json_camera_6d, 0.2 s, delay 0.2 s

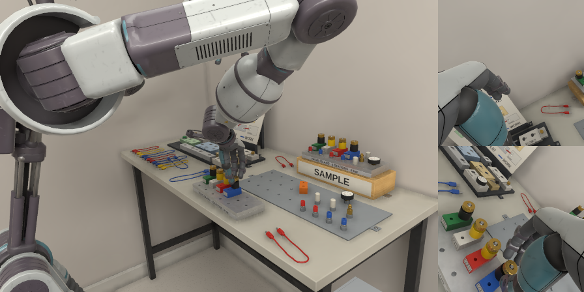R 53 103 1130, 11 94 32, 46 -33 82, 26, tips 21 35 153, 34 81 154, 8 81 154. L 53 -347 1307, 7 96 29, -78 23 -58, 119, tips 22 14 152, 30 -130 154, 6 -130 154. Camera 1372, -7 -96 -29
{"right": {"position": [0.053, 0.103, 1.130], "rotation": [-0.880, -0.057, 0.472, 0.462, -0.335, 0.821], "gripper": 0.026, "thumb": [0.021, 0.035, 0.153], "index": [0.034, 0.081, 0.154], "middle": [0.008, 0.081, 0.154]}, "left": {"position": [0.053, -0.347, 1.307], "rotation": [0.616, 0.184, -0.766, -0.785, 0.232, -0.575], "gripper": 0.119, "thumb": [0.022, 0.014, 0.152], "index": [0.030, -0.130, 0.154], "middle": [0.006, -0.130, 0.154]}}

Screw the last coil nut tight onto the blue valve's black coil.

{"right": {"position": [0.055, 0.101, 1.130], "rotation": [-0.996, 0.083, -0.042, -0.068, -0.344, 0.937], "gripper": 0.026, "thumb": [0.021, 0.034, 0.153], "index": [0.034, 0.080, 0.154], "middle": [0.008, 0.080, 0.154]}, "left": {"position": [0.053, -0.348, 1.306], "rotation": [0.616, 0.185, -0.766, -0.785, 0.232, -0.575], "gripper": 0.119, "thumb": [0.022, 0.014, 0.152], "index": [0.030, -0.130, 0.154], "middle": [0.006, -0.130, 0.154]}}
